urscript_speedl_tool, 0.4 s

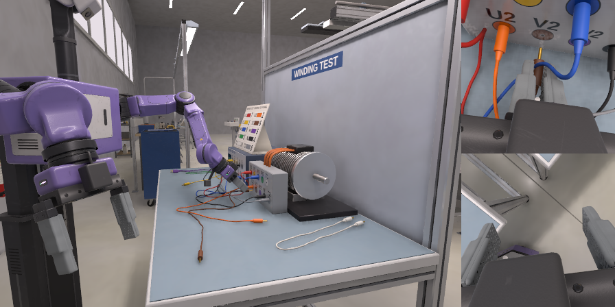R -189 184 352, 31 94 -15, -43 0 -90, 94. L 51 292 1034, 69 71 17, 25 -1 -97, 11. Base. Camera 351, 0 14 99, 100 1 0

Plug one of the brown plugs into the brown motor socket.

speedl(in_tool([0.000, 0.000, 0.000, 0.00, 0.00, 0.00]), a=5) # right
rq_move(0) # right
speedl(in_tool([0.025, 0.000, 0.025, 0.03, -0.03, -0.01]), a=5) # left
rq_move(255) # left
set_base([0.000, 0.000, 0.000])
